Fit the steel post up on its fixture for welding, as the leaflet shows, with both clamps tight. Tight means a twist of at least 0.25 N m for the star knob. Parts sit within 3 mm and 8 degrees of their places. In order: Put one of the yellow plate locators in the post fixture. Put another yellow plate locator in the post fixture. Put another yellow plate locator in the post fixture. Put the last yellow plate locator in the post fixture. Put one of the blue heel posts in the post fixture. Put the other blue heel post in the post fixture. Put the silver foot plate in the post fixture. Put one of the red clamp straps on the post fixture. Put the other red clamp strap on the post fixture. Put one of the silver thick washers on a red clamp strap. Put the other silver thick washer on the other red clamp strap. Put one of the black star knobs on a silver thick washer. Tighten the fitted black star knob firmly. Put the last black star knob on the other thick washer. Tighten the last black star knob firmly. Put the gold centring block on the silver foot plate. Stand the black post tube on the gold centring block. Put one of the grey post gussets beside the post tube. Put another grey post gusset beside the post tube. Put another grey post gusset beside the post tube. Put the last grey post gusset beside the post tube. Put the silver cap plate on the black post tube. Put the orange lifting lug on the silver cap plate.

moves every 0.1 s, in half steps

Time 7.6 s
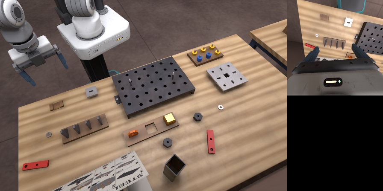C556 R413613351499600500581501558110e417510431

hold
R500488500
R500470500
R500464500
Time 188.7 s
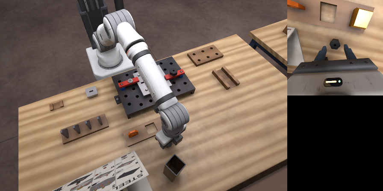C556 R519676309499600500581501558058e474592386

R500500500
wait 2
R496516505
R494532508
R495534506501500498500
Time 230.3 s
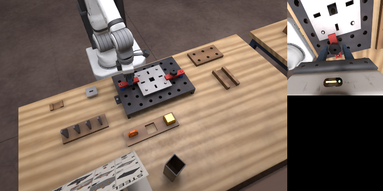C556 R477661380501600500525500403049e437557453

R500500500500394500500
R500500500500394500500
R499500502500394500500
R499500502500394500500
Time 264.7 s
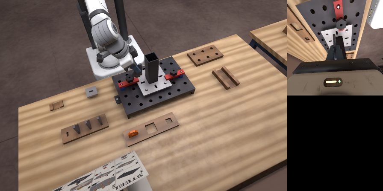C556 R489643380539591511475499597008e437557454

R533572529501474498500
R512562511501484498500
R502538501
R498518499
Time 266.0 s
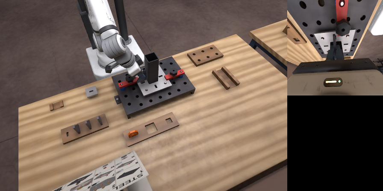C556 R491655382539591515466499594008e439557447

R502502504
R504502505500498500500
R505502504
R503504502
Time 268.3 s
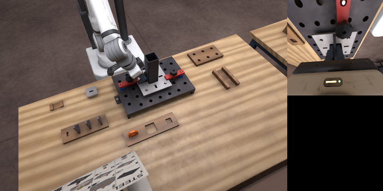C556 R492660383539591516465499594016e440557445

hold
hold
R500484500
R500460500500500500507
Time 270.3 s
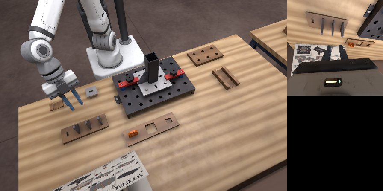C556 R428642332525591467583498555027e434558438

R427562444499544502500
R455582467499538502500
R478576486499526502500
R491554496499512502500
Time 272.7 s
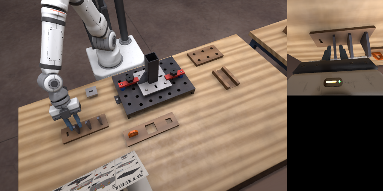C556 R419673326515591462594499534024e428563419

R500500500500500500500
hold
hold
hold
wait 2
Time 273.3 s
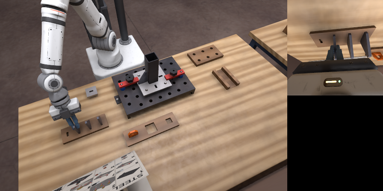C556 R419673326515591461594499534008e428563419

R500474500
R501446498
R508422503
R516412509
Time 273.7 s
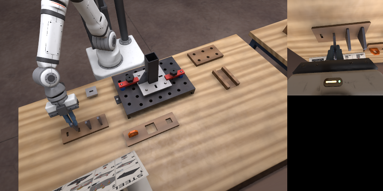C556 R420664326515591462594499534008e430561424

R532406524
R549412541
R567426554
R580440564
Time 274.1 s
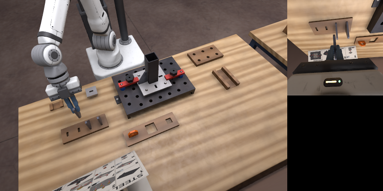C556 R430646334515591461594499534008e435558441

R587450574
R590454580
R592456578
R593458576
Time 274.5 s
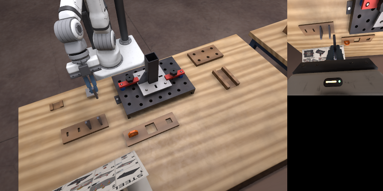C556 R449635350514591461594500534008e437557462

R593460576
R593460576
R594460575
R597462574
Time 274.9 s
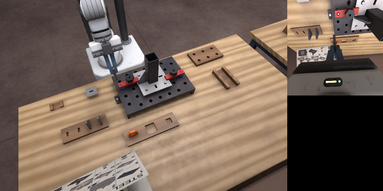C556 R469627366514591461594500534008e430560476

R598460575
R597458574
R595456570
R594456567
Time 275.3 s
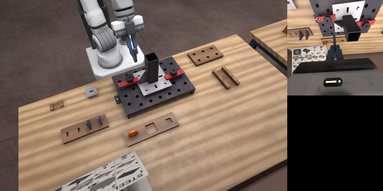C556 R489618381514591461594500534008e419561475

R595456570
R595456573
R594458575
R591458572
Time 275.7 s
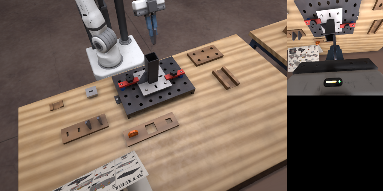C556 R509608397514591461594500534008e417559464

R566456562
R532458544
R470476500
R420504460
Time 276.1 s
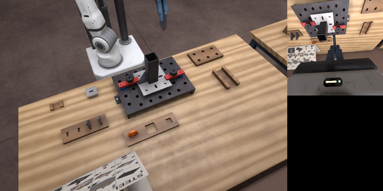C556 R515601405515591461594499534008e418559460

R410546453
R433582466
R464608481
R483620492
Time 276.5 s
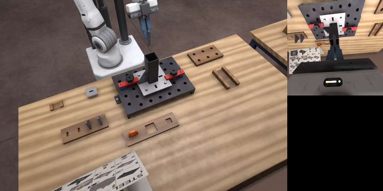C556 R500616397515591462594499534008e411562470

R494626501
R498626503
R499616502
R500600500
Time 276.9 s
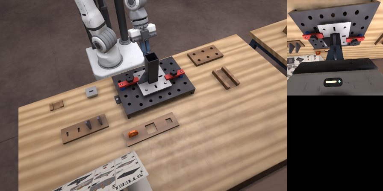C556 R499643397515591461594499534008e414561468

R500568500
R500538500
R500518500
R500512500
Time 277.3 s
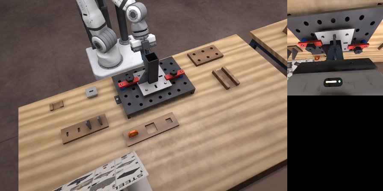C556 R499653397515591461594499534008e419559465

hold
R500502500
hold
R501500498
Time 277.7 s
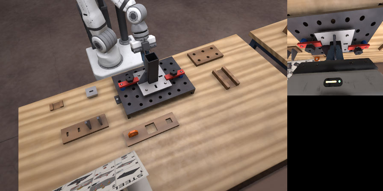C556 R499654397515591462594499534008e419559465

hold
hold
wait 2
R501502498
R502502497498498499500
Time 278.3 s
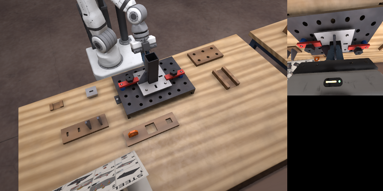C556 R500655397515591461594499534008e420559465

R504502495
R502504497
R501508498499500502500
R501510498
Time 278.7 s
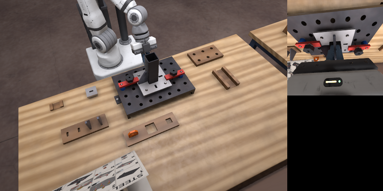C556 R500656396515591461594500535008e421559464

R500508500
R500508500
R500510500
R501510498
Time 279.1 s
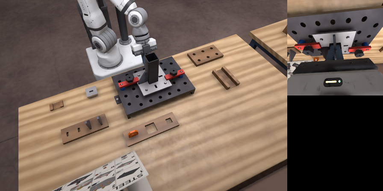C556 R500658396515591461594500535008e422559463

R501508498
R501508498
R501510498
R500508500
hold
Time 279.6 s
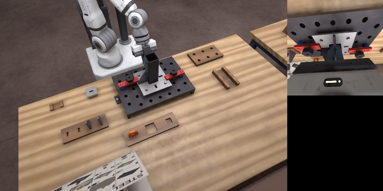C556 R500659396515591461594500535008e423558462

hold
R500500500
hold
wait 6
R500500500500500500514
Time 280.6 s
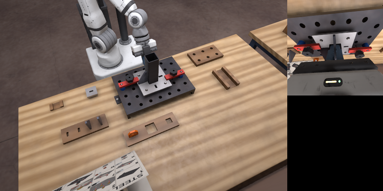C556 R500659396515591461594500535008e422558463

R500500500500500500512
hold
hold
R500494500
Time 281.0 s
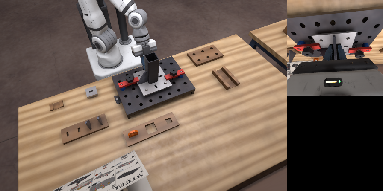C556 R500659396515591461594500535020e422558463

R500476500
R498450499500500500507
R497416500
R496390502
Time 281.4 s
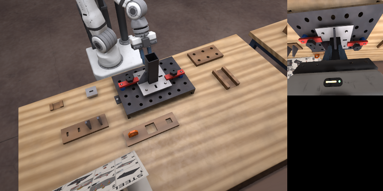C556 R500646396515591461594500535026e417560466

R499376502
R500374500
R500376497
R493380490
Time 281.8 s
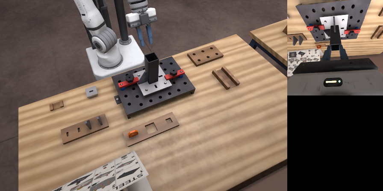C556 R499619396515591461594499535027e411562470

R479386475
R462398457
R440432436
R422466420
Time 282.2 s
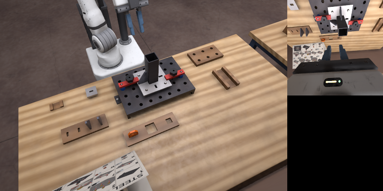C556 R489600386516591461594499535027e415562475

R410492413
R408506412
R408514412
R410516413
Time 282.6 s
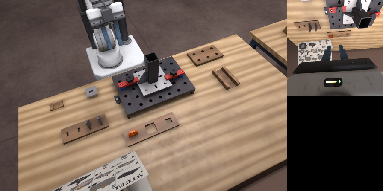C556 R470601368516591461593499536027e428560478

R410514413
R410512413
R410514413500502500500
R410518413
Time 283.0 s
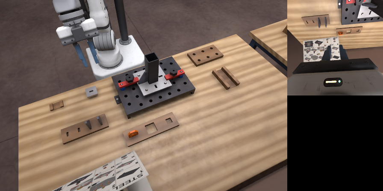C556 R451603350516591462594498535027e436558467

R410528413
R416544415
R430572426
R447596441
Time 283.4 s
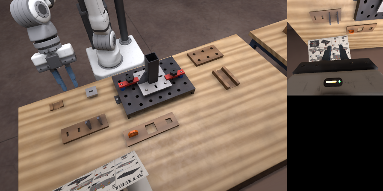C556 R434615333516591462594498535027e437557449

R471614466499502502500
R488624483
R498626496
R498624499
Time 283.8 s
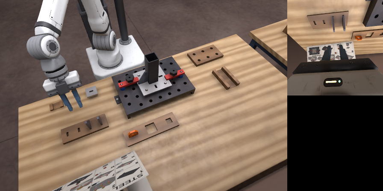C556 R432641330516591461594499535027e435558440

R500614500
R500598500
R500566500
R500538500
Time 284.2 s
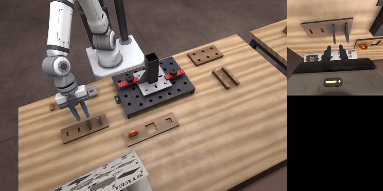C556 R432659330515591461594499534027e434559432

R499520502
R500512500
R500506500
R500504500
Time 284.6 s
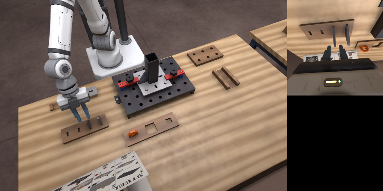C556 R432661330515591461594499534027e434559431

hold
hold
hold
R498514503
R496532505
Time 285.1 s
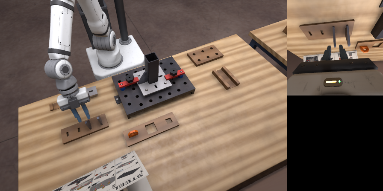C556 R431662330515591461594499534027e433560430

R496546502
R500550500
R500540500
R500526500
